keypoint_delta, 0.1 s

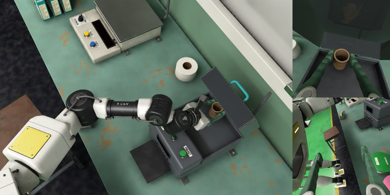R 47 1039 -63, -46 51 73, 89 19 42, 124. L 313 1112 558, 73 50 47, 55 0 -84, 45. Camera 1248, 2 88 48, 100 -3 0

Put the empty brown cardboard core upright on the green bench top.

L495491496497500504502500496
